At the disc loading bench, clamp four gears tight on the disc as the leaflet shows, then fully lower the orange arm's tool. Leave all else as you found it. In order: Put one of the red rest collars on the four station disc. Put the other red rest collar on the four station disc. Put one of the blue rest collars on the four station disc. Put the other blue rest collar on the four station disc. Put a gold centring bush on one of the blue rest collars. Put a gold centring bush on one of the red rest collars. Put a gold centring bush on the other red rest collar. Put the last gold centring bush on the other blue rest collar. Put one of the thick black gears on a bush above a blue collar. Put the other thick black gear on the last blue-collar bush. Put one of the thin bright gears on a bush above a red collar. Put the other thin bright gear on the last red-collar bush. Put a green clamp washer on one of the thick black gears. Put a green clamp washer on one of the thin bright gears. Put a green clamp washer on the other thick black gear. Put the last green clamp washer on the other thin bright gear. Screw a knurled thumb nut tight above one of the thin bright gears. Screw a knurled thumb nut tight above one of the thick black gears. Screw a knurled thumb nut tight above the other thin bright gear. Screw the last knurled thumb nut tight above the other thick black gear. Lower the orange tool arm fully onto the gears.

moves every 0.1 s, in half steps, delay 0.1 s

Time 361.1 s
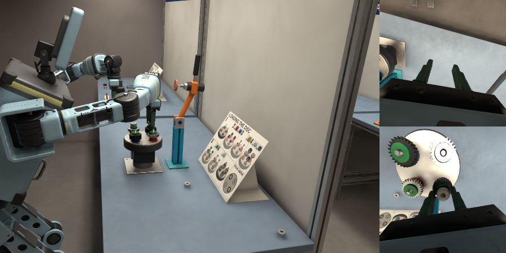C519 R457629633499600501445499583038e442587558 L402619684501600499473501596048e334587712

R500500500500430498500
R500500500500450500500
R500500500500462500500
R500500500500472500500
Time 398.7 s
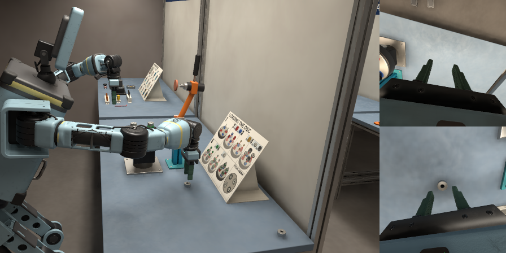C519 R505668576500600500473500596046e454606518 L402619684501600499473501596048e334587712

R498522499500500500495
R497528497
R496530499
R498526499
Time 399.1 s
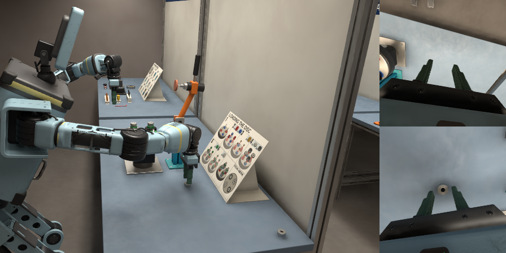C519 R504673575500600500473500596043e454609518 L402619684501600499473501596048e334587712

R500522500
R500516500
R500512502500500500503
hold
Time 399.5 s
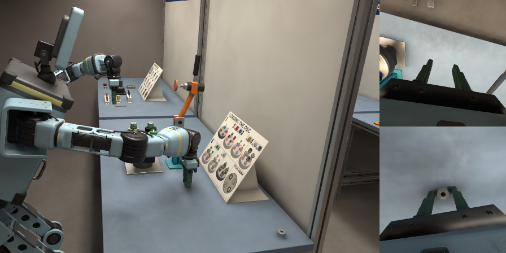C519 R504677575500600500473500596044e454611518 L402619684501600499473501596048e334587712

R500502500500500500496
hold
hold
hold
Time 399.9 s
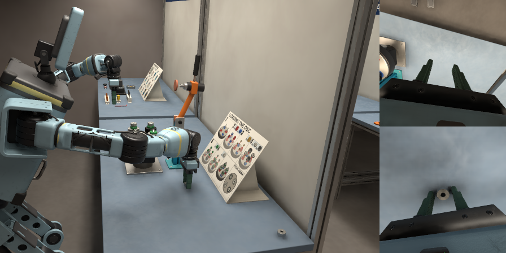C519 R504678575500600500473500596042e454612518 L402619684501600499473501596048e334587712

hold
hold
R500500500500500500495
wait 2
R502500501
R502500501500500500496
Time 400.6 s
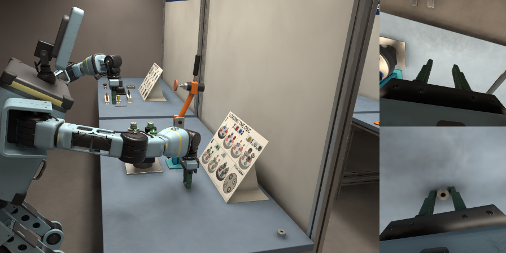C519 R504678575500600500473500596037e454612518 L402619684501600499473501596048e334587712

R500500500
hold
R500500498500500500466
R500500500
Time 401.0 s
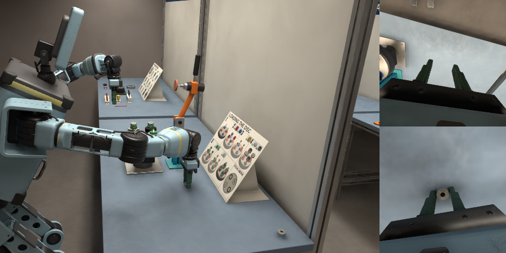C519 R504678575500600500473500596033e454612519 L402619684501600499473501596048e334587712

hold
hold
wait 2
R500486500
R500468502
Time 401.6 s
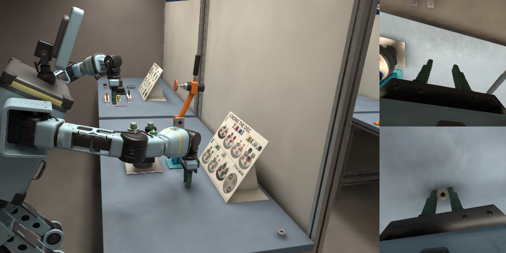C519 R504677575500600500473500596029e454612519 L402619684501600499473501596048e334587712

R500446502
R498430500500498500500
R496416501500488500500
R494410501500476500500
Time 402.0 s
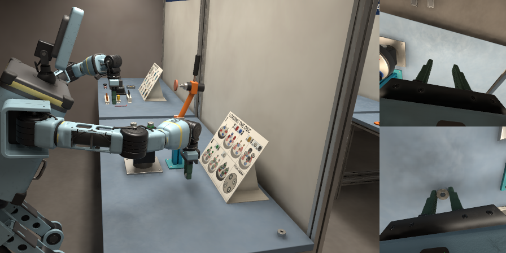C519 R504665576500600500471500596029e454607517 L402619684501600499473501596048e334587712

R488410503500468500500
R481412505500468500500
R468416505500468500500
R458422506500468500500
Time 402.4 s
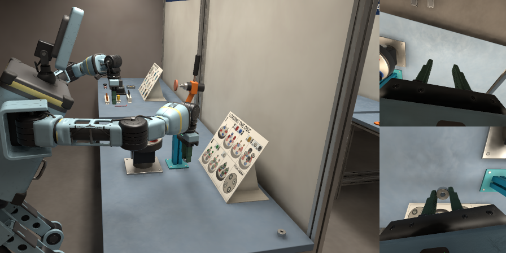C519 R501646577501600500450500587029e455598515 L402619684501600499473501596048e334587712

R448428508500468502500e498460484
R437432513500468502500
R430442516500468500500
R427450523500468500500
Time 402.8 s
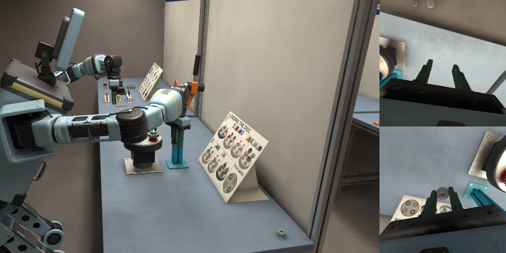C519 R489630579501600501431500572029e454590511 L402619684501600499473501596048e334588712

R428462533499470502500
R428466544499470502500
R436474558500468500500
R444482569500468500500
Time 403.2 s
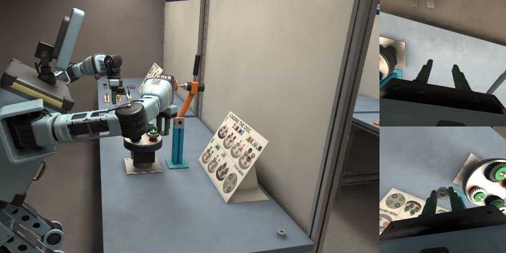C519 R473622587500600500416500554029e454585513 L402619684501600499473501596048e334588712

R455490578500476500500
R464496584502484500500
R473502576502492500500
R480506562
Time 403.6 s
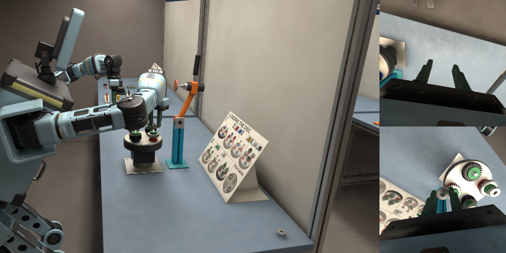C519 R464620604500600500408500539029e452583527 L402619684501600499473501596048e334588712

R486504544500500500500
R491502531
R496500517
hold
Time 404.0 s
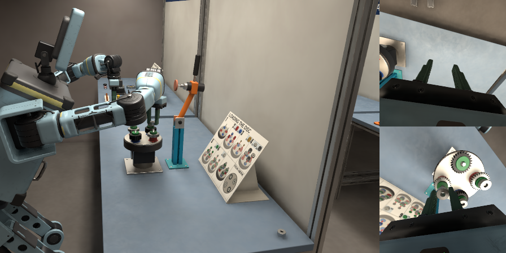C519 R462621613500600500408500539029e450583538 L402619684501600500473501596048e334588712

hold
hold
R500504500
R502506500
R501510498
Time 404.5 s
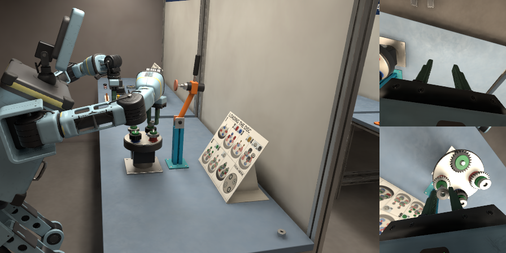C519 R462621613500600500408500539029e450583538 L402619684501600499473501596048e334588712

R501514498
R501516498
R504512499
R502508500
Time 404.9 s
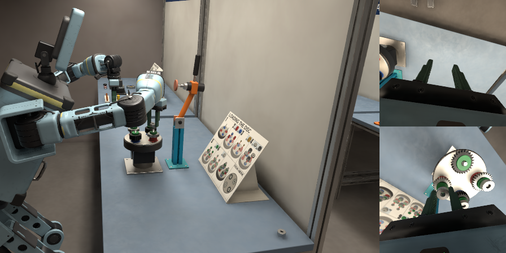C519 R462624613500600501408500539029e450585538 L402619684501600499473501596048e334588712

R500506500
R500504500
hold
hold
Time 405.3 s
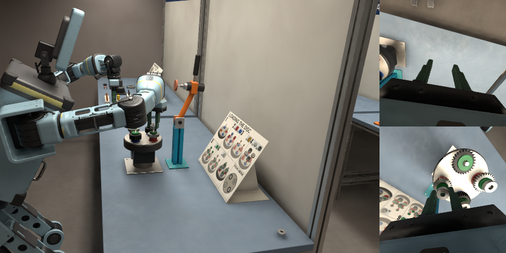C519 R462626613500600500408500539029e451586538 L402619684501600499473501596048e334588712

hold
R500502500
R502506500
R502508500
R500506500
